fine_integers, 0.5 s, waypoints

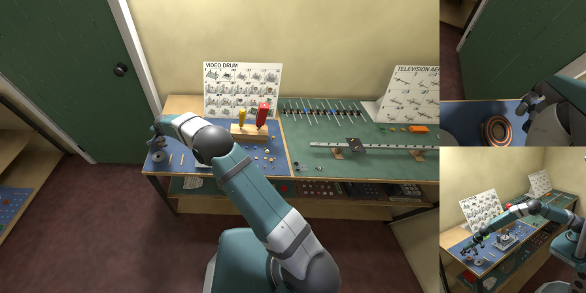R 517 587 23, 0 1 -100, 63 77 1, 31, tips 16 15 108, 16 79 109, 6 43 74. Base. Head 10 53. Camera 13 186 729, 59 11 -80, 18 -98 0
51740,58744,2323,-10556,-29585,-100,3149,1572,1468,10825,1573,7913,10909,611,4322,7412,0,0,0,1769,9230

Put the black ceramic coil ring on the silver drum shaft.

51484,59272,316,-10456,-29630,-102,3157,1533,1492,10846,1520,7894,10934,612,4322,7424,1,0,0,1740,9226
